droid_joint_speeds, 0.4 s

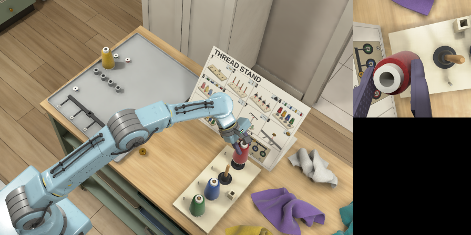R joints 23 53 2 60 -61 71 -112, 671 -361 157, -1 -59 -81, -100 1 1, 41. Torso joints 529. Base. Camera -21 -639 1464, 42 34 -84, 66 -75 2

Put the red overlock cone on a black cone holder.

[-0.01, 0.11, -0.03, 0.09, 0.00, -0.19, 0.20, 0.56, 0.000, 0.000, 0.000, 0.000]
